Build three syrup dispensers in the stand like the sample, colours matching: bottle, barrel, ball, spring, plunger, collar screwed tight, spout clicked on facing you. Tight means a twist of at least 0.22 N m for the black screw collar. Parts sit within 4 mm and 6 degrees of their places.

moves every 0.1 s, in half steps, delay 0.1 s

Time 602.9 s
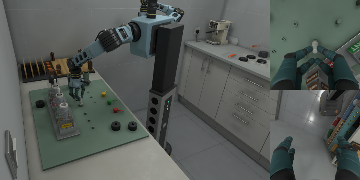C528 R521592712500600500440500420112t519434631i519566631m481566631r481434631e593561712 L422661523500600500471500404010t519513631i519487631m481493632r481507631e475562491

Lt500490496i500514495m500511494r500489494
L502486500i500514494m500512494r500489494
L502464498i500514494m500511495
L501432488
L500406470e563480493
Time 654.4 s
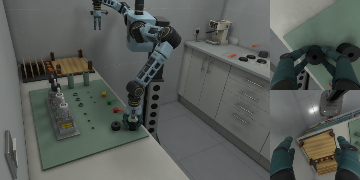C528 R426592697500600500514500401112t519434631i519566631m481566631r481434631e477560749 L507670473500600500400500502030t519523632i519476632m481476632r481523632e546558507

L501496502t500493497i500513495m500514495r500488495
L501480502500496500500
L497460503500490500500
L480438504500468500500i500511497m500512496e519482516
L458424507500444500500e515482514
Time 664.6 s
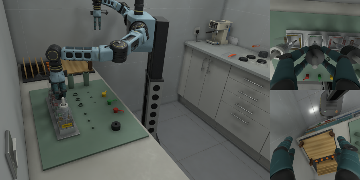C528 R426592697500600500514500401112t519434631i519566631m481566631r481434631e477561749 L410634484500600501468499595029t519523631i519477630m481477631r481523631e484579505

L501500502498650501500i502511497m502512496r502488496
L501500502498650501500i502511497m502512496r502488496
L503500500498650501500i502511497m502512497r502488497
L503500500500650500500i502511497m502512497r502488497
L503500500500624500500i502511497m502512497r502488497
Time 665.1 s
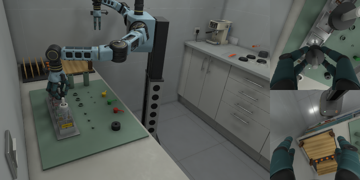C528 R426592697500600500514500401112t519434631i519566631m481566631r481434631e477561749 L410634484500600500566500575029t519523631i519477630m481477631r481522631e484578504

L503500500500580500500i502511497m502512496r502488496
Li502511497m502512496r502488496
Li502511497m502512496r502488496
Li502511497m502512497r502489497
Li502511497m502512497r502489497
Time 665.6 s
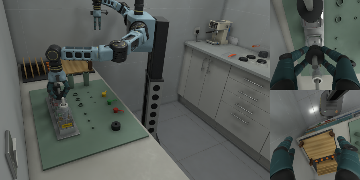C528 R426592697500600500514500401112t519434631i519566631m481566631r481434631e477561749 L410634484500600500592500539029t519523631i519477630m481477631r481522631e484578504

L503500500500492500500t499495499i502508498m502509498r502491498
L503500500500454500500t500498499i501503499m501503499r501497499
L503500500500410500500t500501500i500499500m500499500r500501500
L503500500500374500500t500503500i500497500m500497500r500503500
L503500500500358500500t500504500i500496500m500497500r500504500
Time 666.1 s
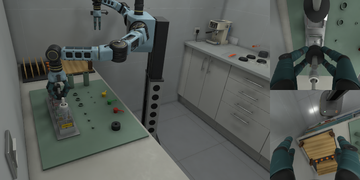C528 R426592697500600500514500401112t519434631i519566631m481566631r481434631e477561749 L410634484500600500577500564032t519524631i519476631m481475631r481524631e484579504

L503500500500352500500
L501498502500350500500
L501498502500350500500t500501500m500499500r500502500
L503498503500350500500m500499500
L503498503500350500500
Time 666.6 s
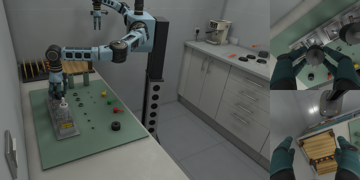C528 R426592697500600500514500401112t519434631i519566631m481566631r481434631e477561749 L410634484500600500485500599039t519528631i519472631m481473631r481527631e484579505

L503498500500350500500t500501500m500499500
L503498500500352500500
L503498500500352500500
L501498502500350500500
L501498502500350500500
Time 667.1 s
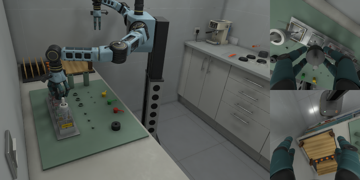C528 R426592697500600500514500401112t519434631i519566631m481566631r481434631e477561749 L410634484500600501407500538040t519528631i519472631m481472631r481528631e484580505

L501500502499350498500
L501500502499350498500
L501498502500350500500
L503498500500350500500
L504498502500350500500
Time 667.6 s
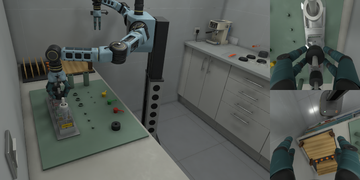C528 R426592697500600500514500401112t519434631i519566631m481566631r481434631e477561749 L410634484500600500421500439040t519528631i519472631m481472631r481528631e484581505

L504498502500350500500
L504498502500352500500
L503500500500352500500
L501498502500350500500
L501498502500350500500
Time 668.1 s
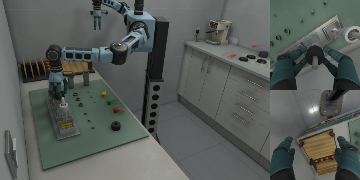C528 R426592697500600500514500401112t519434631i519566631m481566631r481434631e477561749 L410634484500600500513500401040t519528631i519472631m481472631r481528631e484582505

L501498502500350500500e496496501
L501500502500350500500
L503498500501350502500
L503498500501358502500
L503498500500398500500
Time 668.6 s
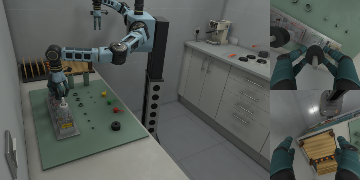C528 R426592697500600500514500401112t519434631i519566631m481566631r481434631e477561749 L410634484500600500592500461040t519528631i519472631m481472631r481528631e484582505

L503498500500442500500
hold
hold
hold
hold
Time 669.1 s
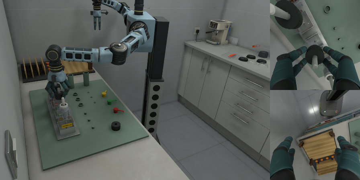C528 R426592697500600500514500401112t519434631i519566631m481566631r481434631e477561749 L410634484500600500600500496040t519528631i519472631m481472631r481528631e484582505

L503500503500546500500t500489500i500511500m500512500r500488500
L503500503500592500500
L501500502500630500500t500489500i500511500m500511500r500489500
L503500500500644500500t500501499i500504498m500503498r500497498
L503500500500648500500t500498498i500509496m500508496r500492496
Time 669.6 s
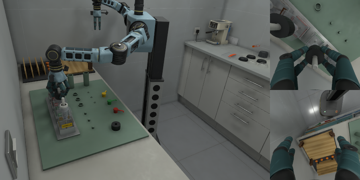C528 R426592697500600500514500401112t519434631i519566631m481566631r481434631e477561749 L410634484500600500586500450030t519522632i519476632m481477632r481523632e484581505

L503500500500650500500t500495497i500513495m500513495r500488495
L503500500500650500500i500512496m500511496
L504498502500650500500i500511497m500510497
L504498502500650500500
L503498500498650501500
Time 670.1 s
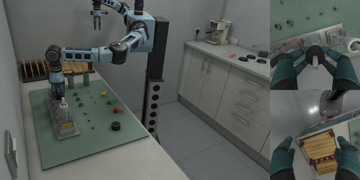C528 R426592697500600500514500401112t519434631i519566631m481566631r481434631e477561749 L410634484500600501500501400029t519523630i519477630m481478630r481523631e484581505

L501498502498650501500
L501500502498648501500
L501498502500648500500
L503498500500650500500
L503498500500650500500
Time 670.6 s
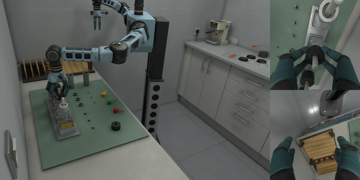C528 R426592697500600500514500401112t519434631i519566631m481566631r481434631e477561749 L410634484500600500414500449030t519523630i519477631m481478630r481523631e484580505

L504500502498650501500
L504500502498650501500
L503498503498650501500
L501498502500650500500
L501498502500650500500
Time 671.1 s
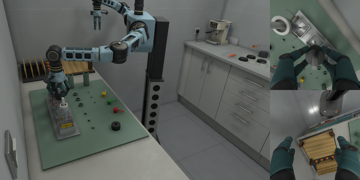C528 R426592697500600500514500401112t519434631i519566631m481566631r481434631e477561749 L410634484500600500413500549029t519523630i519477631m481478630r481523631e484580505

L503498500500650500500
L503498500500650500500
L503498500500650500500
L503498500500650500500
L503498503500650500500
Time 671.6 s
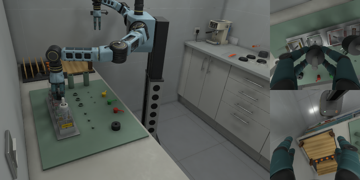C528 R426592697500600500514500401112t519434631i519566631m481566631r481434631e477561749 L410634484500600500498500600029t519523630i519477631m481478630r481523631e484579505

L503498503500648500500
L503498503500648500500
L503500500500642500500
L503498500500604500500
L503498500500560500500
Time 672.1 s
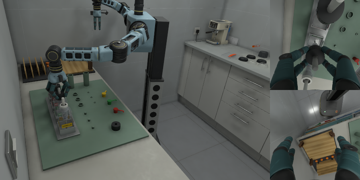C528 R426592697500600500514500401112t519434631i519566631m481566631r481434631e477561749 L410635484500600500584500554029t519523630i519477631m481478630r481523631e484579504

hold
hold
hold
hold
L501498502500452500500t500497500i500506499m500505499r500494499
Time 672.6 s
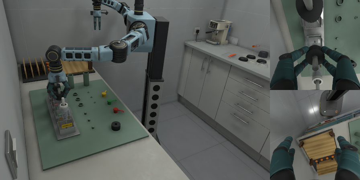C528 R426592697500600500514500401112t519434631i519566631m481566631r481434631e477561749 L410635484500600500592500539029t519523630i519477631m481478630r481523631e484579504

L501498502500406500500t500499500i500499500m500501500r500499500
L503498503500370500500t500502500i500498500m500498500r500502500
L504498502500356500500t500503500i500496500m500497500r500504500
L504500502500352500500t500503500
L503500500500350500500r500502500
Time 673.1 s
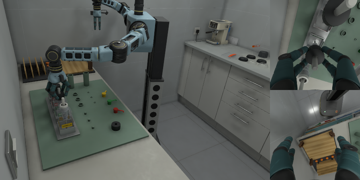C528 R426592697500600500514500401112t519434631i519566631m481566631r481434631e477561749 L410635484500600500546500589036t519526631i519474631m481475631r481526631e484580505

L503498500500350500500
L503498500500350500500t500501500m500498500r500501500
L501498502500352500500i500499500
L501498502500352500500m500498500
L501498502500350500500
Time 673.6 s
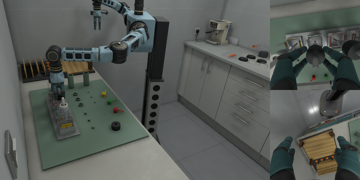C528 R426592697500600500514500401112t519434631i519566631m481566631r481434631e477561749 L410635484500600500446500584039t519527631i519472631m481473631r481528631e484580505

L504500502500350500500t499501500
L504500502500350500500m500499500r500501500e497498500
L503498500500350500500
L501498502500350500500
L501498502500350500500
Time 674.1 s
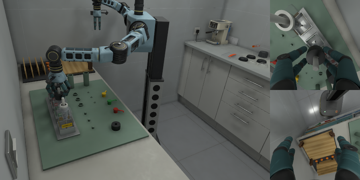C528 R426592697500600500514500401112t519434631i519566631m481566631r481434631e477561749 L410635484500600500400500496040t518528631i519472631m481472631r481528631e484580505

L501500502502350499500
L503498500502350499500
L503498500500350500500
L503498500500352500500
L503498500500352500500
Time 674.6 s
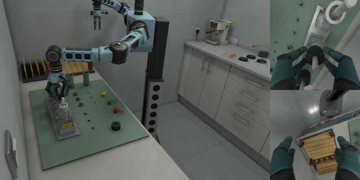C528 R426592697500600500514500401112t519434631i519566631m481566631r481434631e477561749 L410635484500600500453500412040t518528631i519472631m481472631r481528631e484581505

L503498503500350500500
L503500503502350499500
L501500502502350499500
L503498500500350500500
L503498500500350500500
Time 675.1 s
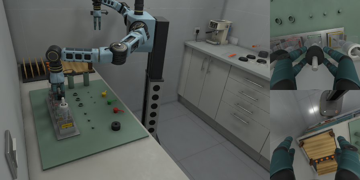C528 R426592697500600500514500401112t519434631i519566631m481566631r481434631e477561749 L410635484500600501553501415040t518528631i519472631m481472631r481528631e484582505

L504498502500350500500
L503498500500358500500
L501498502500398500500
L501498502500442500500
hold
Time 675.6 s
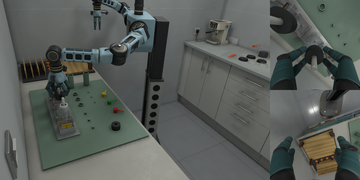C528 R426592697500600500514500401112t519434631i519566631m481566631r481434631e477561749 L410635484500600500600500490040t518528631i519472631m481472631r481528631e484583505

hold
hold
hold
L503500500500546500500t500489500i500511500m500512500r500488500
L503500500500592500500
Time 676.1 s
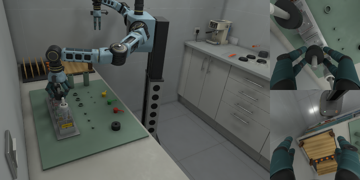C528 R426592697500600500514500401112t519434631i519566631m481566631r481434631e477561749 L410634484500600500600500496040t518528631i519472631m481472631r481528631e484583505

L503500500501630502500t500489500i500508500m500511500r500489500
L503500500501644502500t500500499i500504498m500503498r500499498
L503500500500648500500t500497498i500510496m500509496r500494497
L503500500500650500500t500494497i500514495m500514495r500490496
L501500502500650500500i500512496m500512496
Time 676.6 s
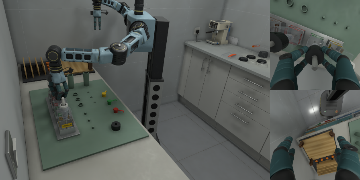C528 R426592697500600500514500401112t519434631i519566631m481566631r481434631e477561749 L410635484500600501560501420031t519524631i519477631m481477631r481523631e484582505

L501498502500650500500i500510497m500510497
L503498503498650501500
L504498502500650503500
L504498502501650502500
L503498500500650500500
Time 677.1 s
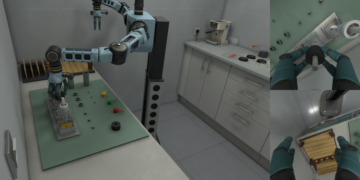C528 R426592697500600500514500401112t519434631i519566631m481566631r481434631e477561749 L410635484500600501460501408030t519523631i519477631m481478631r481523631e484581505

L503498500500650500500
L501498502500648500500
L503498503500648500500
L504498502500650500500
L504498502500650500500
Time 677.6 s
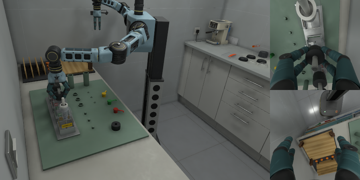C528 R426592697500600500514500401112t519434631i519566631m481566631r481434631e477561749 L410635484501600501401501487030t519523630i519477631m481478631r481523631e483581505

L503498500501650502500
L503498500501650502500
L503498500500650500500
L504498502498650501500
L504498502500650500500
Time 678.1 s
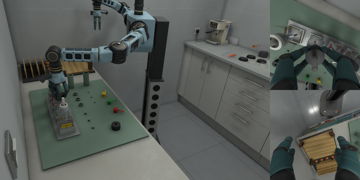C528 R426592697500600500514500401112t519434631i519566631m481566631r481434631e477561749 L410635484500600500439500580030t519523630i519477631m481478631r481523631e484580505

L504498502500650500500
L501500502500650500500
L501500502500650500500
L501498502500650500500
L503498500500650500500
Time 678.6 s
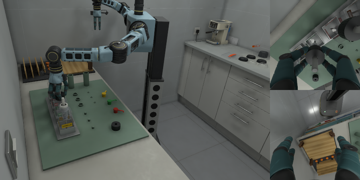C528 R426592697500600500514500401112t519434631i519566631m481566631r481434631e477561749 L410635484500600500538500592030t519523630i519477630m481478631r481523631e484580505

L503498500501642502500
L503498500501602502500
L503498500500558500500
hold
hold
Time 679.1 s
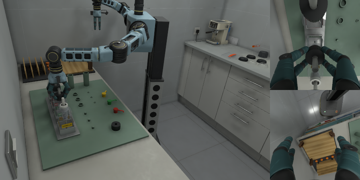C528 R426592697500600500514500401112t519434631i519566631m481566631r481434631e477561749 L410635484500600501590500543030t519523630i519477631m481478631r481523631e484579505

hold
hold
L503498503500454500500t500497499i500505499m500505499r501495499
L503498503500408500500t500501500i500501500m500501500r500501500
L503498503500370500500t500502500i500498500m500498500r500502500
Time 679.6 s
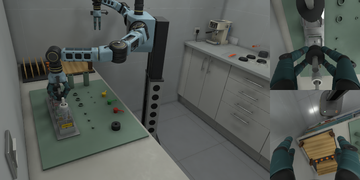C528 R426592697500600500514500401112t519434631i519566631m481566631r481434631e477561749 L410635484500600500587500550030t519524630i519477631m481477631r481523631e484580505

L503498500498356501500t500504500i500496500m500496500r500504500
L503498500498352501500
L503498500498352501500t500502500
L501498502500350500500e496494501
L501500502500350500500m500499500r500501500
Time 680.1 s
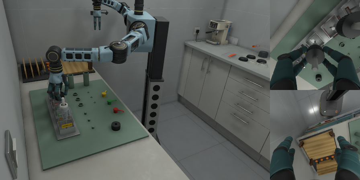C528 R426592697500600500514500401112t519434631i519566631m481566631r481434631e477561749 L410635484500600500506500600038t519528631i519473631m481473631r481527631e484580505

L501498502500350500500i500499500m500499500r500501500
L503498500500350500500
L503498500500350500500m500499500r500501500
L503500500499350498500
L503500503499352498500t500501500
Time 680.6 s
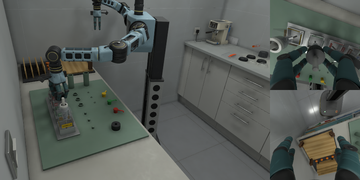C528 R426592697500600500514500401112t519434631i519566631m481566631r481434631e477561749 L410635484500600500423500563039t519528631i519472631m481472631r481528631e484579505

L503498503499352498500
L501498502500350500500
L503498500500350500500
L503498500500350500500
L503498500500350500500
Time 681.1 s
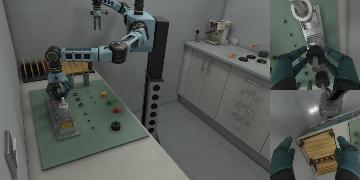C528 R426592697500600500514500401112t519434631i519566631m481566631r481434631e477561749 L410635484501600501410501456040t519529631i519472631m481472631r481528631e483580505

L503498500500350500500
L503500500499350498500
L501500502499352498500
L501498502499352498500
L503498503500352500500
